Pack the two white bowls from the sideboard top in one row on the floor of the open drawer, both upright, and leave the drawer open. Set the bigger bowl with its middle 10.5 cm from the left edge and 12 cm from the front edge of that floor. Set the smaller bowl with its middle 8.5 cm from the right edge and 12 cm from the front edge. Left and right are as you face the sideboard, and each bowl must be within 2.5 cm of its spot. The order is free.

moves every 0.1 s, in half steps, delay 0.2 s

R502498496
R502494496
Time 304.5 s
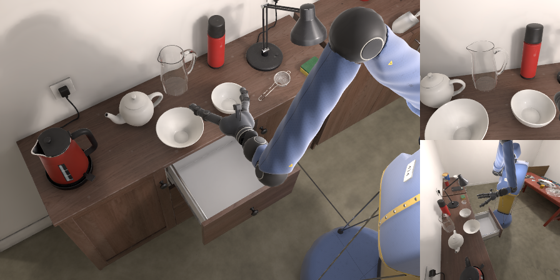C559 R507790459460530587592512538153t500408677i515590678m485590678e581670417

R501488498e495496502
R503480499e495488502
R504472497e495478502
R502464496e496472500
R502456496e496464500
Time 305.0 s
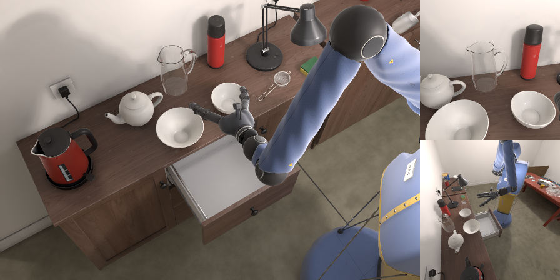C559 R507788460460530587592512538153t500408677i515590678m485590678e581669417

R502450496e496458503
R504444497e500454504
R503442499e502454505
R501448498e498458504
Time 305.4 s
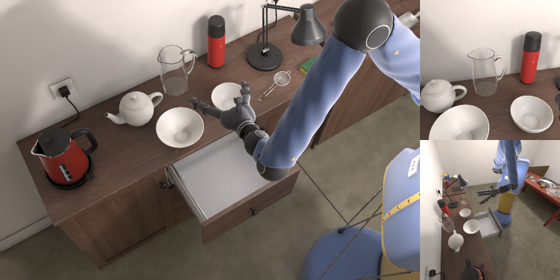C559 R507780459460530587592512538153t500408677i515590678m485590678e581660417

R501454498e495462502
R502456496e493464501
R502454496e496462500
R502456496e494464499
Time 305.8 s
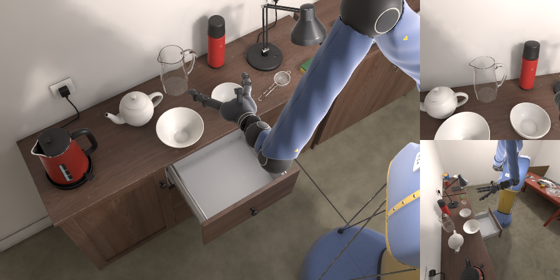C559 R507769460460530587592512538153t500408677i515590678m485590678e582650418

R504454497e495462502
R504456497e493464501
R502454496e495462502
R502454496e495462502
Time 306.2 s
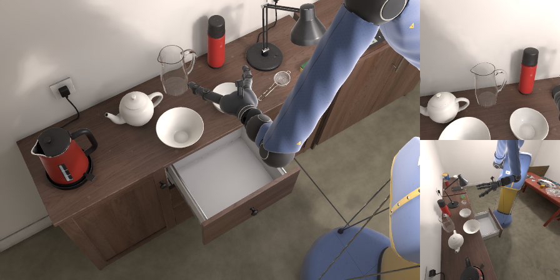C559 R507760459460530587592512538153t500408677i515590678m485590678e582641418

R502456496e495462502
R503454499e496460500
R501454498e496462500
R502454496e495464502
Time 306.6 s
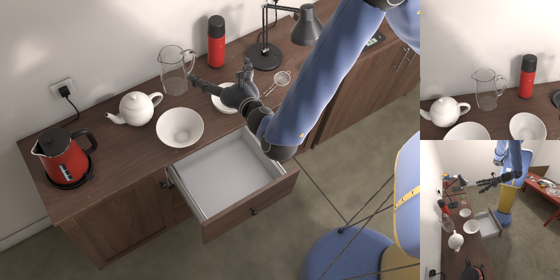C559 R507752459460530587592512538153t500408677i515590678m485590678e582632418

R502458496e493466501
R504456497e495462502
R502452496e495460502
R502450496e495460502
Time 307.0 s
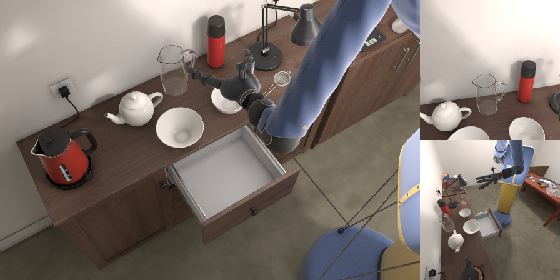C559 R507743460460530587592512538153t500408677i515590678m485590678e582624418

R502452496e495460502
R504454497e495462502
R504454497e495462502
R502454496e495462502
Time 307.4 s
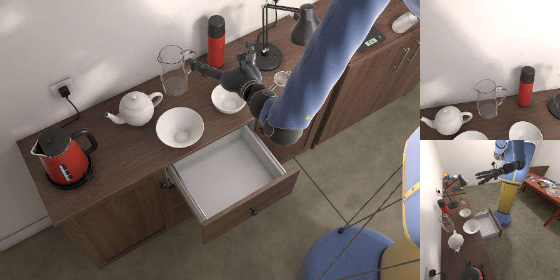C559 R506733460460530587592512538153t500408677i515590678m485590678e582614418

R502454496e495462502
R502454496e495462502
R504454497e496462500
R502454496e496462500
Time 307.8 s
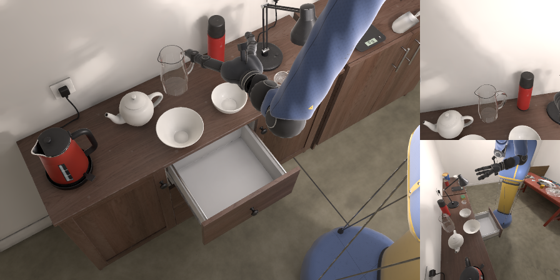C559 R507724460460530587592512538153t500408677i515590678m485590678e582605418

R502460496e491466500
R502466496e487470500
R504474497e487480498
R502484496e491490500
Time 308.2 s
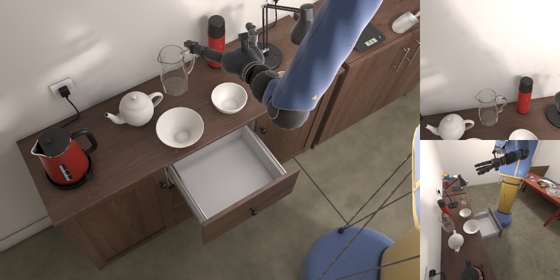C559 R507716460460530587592512538153t500408677i515590678m485590678e582596417

hold
hold
Rt500501500i500498500m500498500
Rt500493496
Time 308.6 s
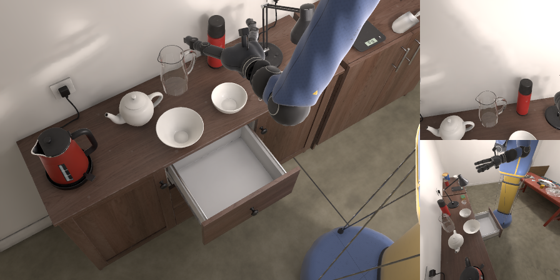C559 R506713460460530587592512538153t500408677i515590678m485590678e580593417

Ri500482506m500482506
Rt500495497i500482505m500482505
Ri500482505m500482505
Rt500501500i500482504m500482504
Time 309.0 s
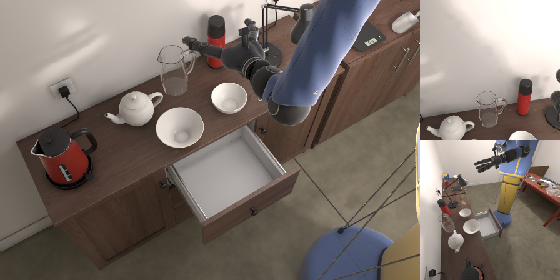C559 R506713460460530587592512538153t500403674i515582681m485582681e580593417

Rt500502500i500482502m500482502
Ri500482502m500482502
Rt500504501i500482501m500482501
Rt500506502i500482500m500482500
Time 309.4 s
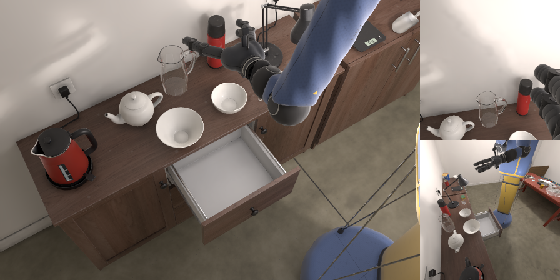C559 R506713460460530587592512538133t500404673i515559685m485559685e580593417

Rt500508502i500482499m500482499
Rt500509502i500482498m500482498
Rt500510501i500482497m500482497
Rt500511501i500483496m500483496
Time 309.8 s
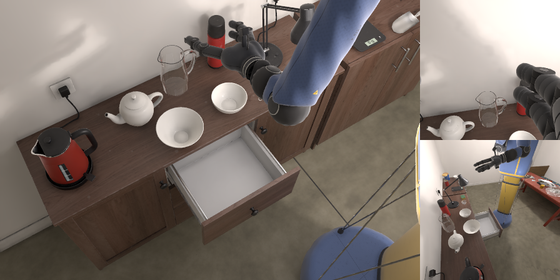C559 R506713460460530587592512538105t500411675i515538685m485538685e580593417

Rt500513501i500483496m500483496
R504494495t500510500i500483495m500483495
R505492494i500484494m500484494
R505494494i500484494m500484494
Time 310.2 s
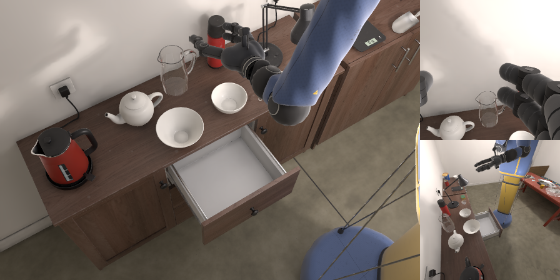C559 R506713460460530587592512538070t500425677i515518681m485518681e580593417

Ri500485493m500485493
Ri500488493m500488493
Ri500492494m500492494
R499498493497500501500i500494495m500494495
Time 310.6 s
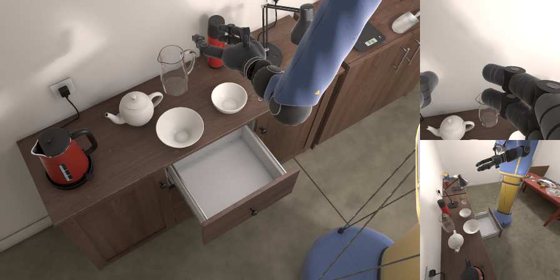C559 R507712459460530587592512538047t500429676i515499674m485499674e581592417

R492504476487502505500i500495495m500495495e503496513
R484510456473502509500i500496495m500496495e513486515
R474518436459502511500i500497495m500497495e515480537
R467524422449502513500i500497495m500497495
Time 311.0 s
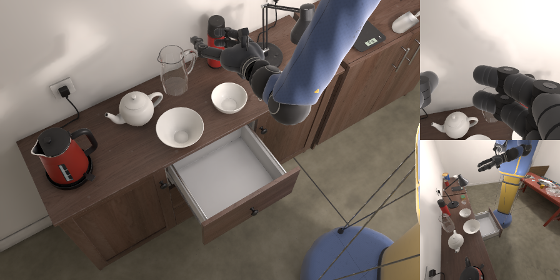C559 R505713456460535585592516536039t500429676i515491667m485491667e581592418

R462528414441504516500i500497495m500497495
R456532412438504518500i500497495m500497495
R457534410436504517500i500497495m500497495e494508608
R458534408436502517500t500501500i500497495m500497495e490516611
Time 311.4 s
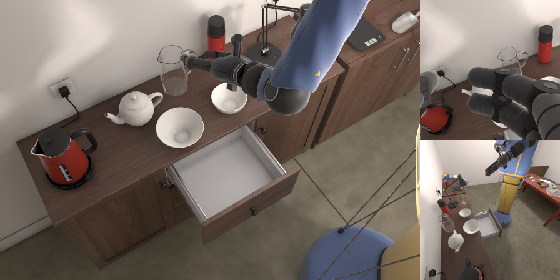C559 R498719440457558569590537524035t500429676i515487661m485487661e584588429

R459532406436502517500i500497495m500497495e486528615
R461532407436502517500i500498495m500498495e479540619
R459536406435502519500i500498495m500498495e474554621
R459536411435502519500t500501500i500498495m500498495e470564619
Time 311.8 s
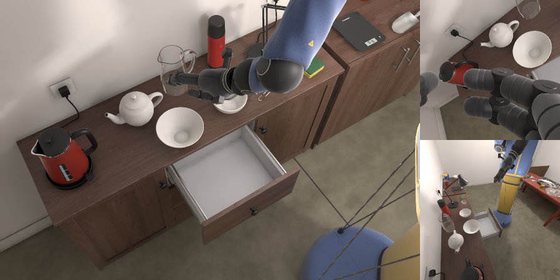C559 R488727421450577540584554501031t500430676i515484655m485484655e582591449

R460538409435502519500t500503500i500498495m500498495e468578616
R458538408435502519500t500504500i500499495m500499495e463590611
R459540406435502519500t500503499i500499496m500499496e461604606
R461538407435502519500t500502499e460616600
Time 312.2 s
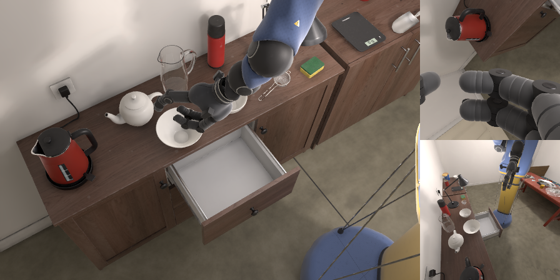C559 R479735402440580507576559473027t500432676i515481648m485481648e577602470

R463538413438502518500e460624590
R465534421442502518500t500502499
R473530433453502515500t500502499
R483522449463500513500t500502499
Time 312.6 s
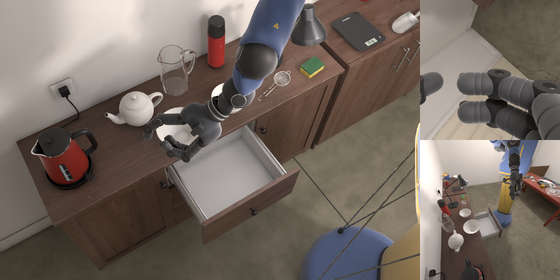C559 R470742383431568476568550447023t500435675i515481645m485481645e569622486

R492510471t500503499
R502502487491498505500
hold
R504500495
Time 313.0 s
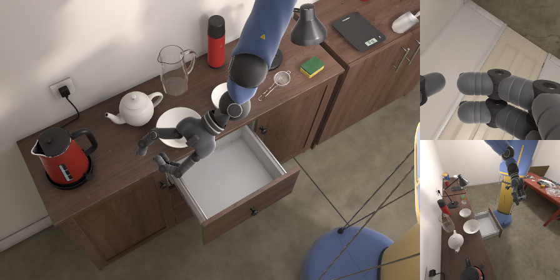C559 R465746375427557464565543437020t500438674i515481645m485481645e564640494

hold
hold
R501502498
R501502498
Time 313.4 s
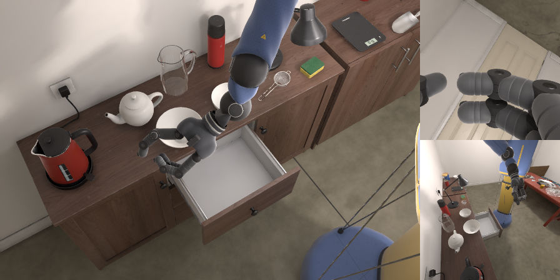C559 R466746374426557463565543437019t500439674i515481645m485481645e564641495

hold
hold
hold
Re498514508
R502498496e496540522
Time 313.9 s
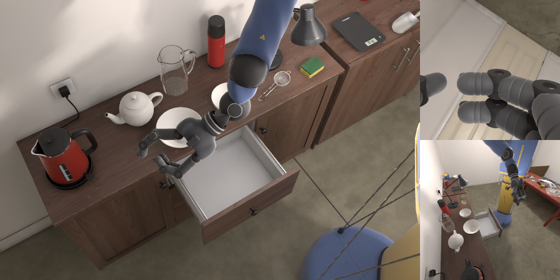C559 R466747374426557463565543437019t500439674i515481645m485481645e564641495

Re494564535
Re495574538
R502498496e496576536
Re496576531
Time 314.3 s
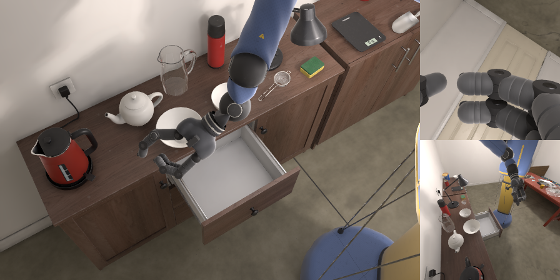C559 R466746374427557463565543437019t500439674i515481645m485481645e563647499

R504498493e497576530
Re497578525
Re499576524
Re500578522
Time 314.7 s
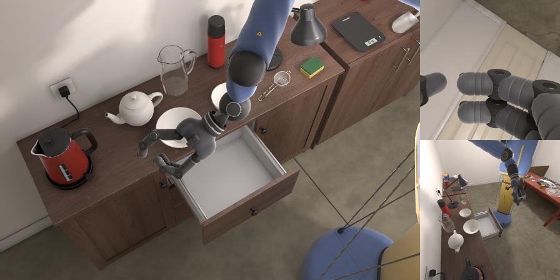C559 R466747374427557463565543437019t500439674i515481645m485481645e562662505

R502498496e498576517
Re501578516
Re502580514
Re503578513
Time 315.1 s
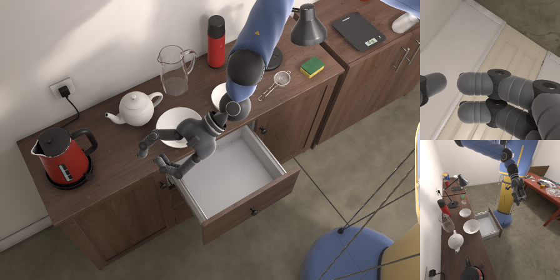C559 R466746375427557463565543437019t500439674i515481645m485481645e562676510

Re505578507
R503498495e505578504
Re505576504
Re506578496
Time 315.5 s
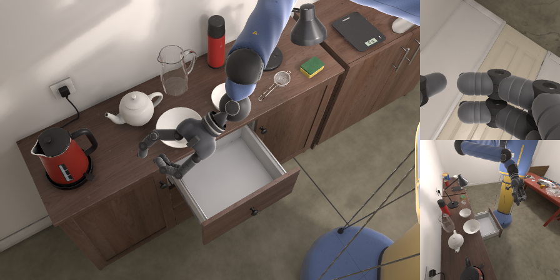C559 R466746375427557463565543437019t500439674i515481645m485481645e563691511

Re507576499
Re507572495
R503498495e507574490
Re507576486
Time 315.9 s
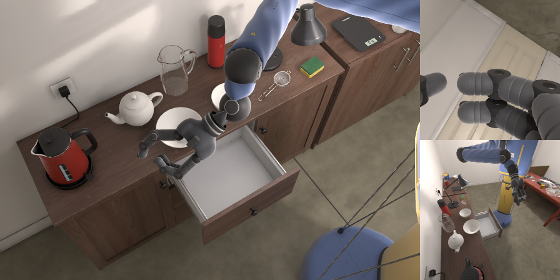C559 R466746375427557463565543437019t500439674i515481645m485481645e563706511

Re509578482
Re510576480
Re511574478
R503498495e510570476
